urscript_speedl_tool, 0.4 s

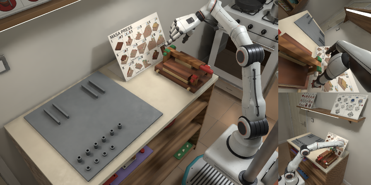R 229 881 1321, -39 90 17, -79 -24 -56, 92, tips 21 -12 176, 21 141 179, 9 62 106, -14 57 94, -30 55 84. Base. Camera 1070, 0 71 71, 100 -1 0

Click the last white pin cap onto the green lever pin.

speedl(in_tool([0.016, 0.023, 0.039, 0.23, 0.05, -0.52]), a=5)
rq_move(82)
set_thumb([0.000, 0.000, 0.000])
set_index([0.000, 0.000, 0.000])
set_middle([0.000, 0.000, 0.000])
set_ring([0.000, 0.000, 0.000])
set_little([0.000, 0.000, 0.000])
set_base([0.000, 0.000, 0.000])
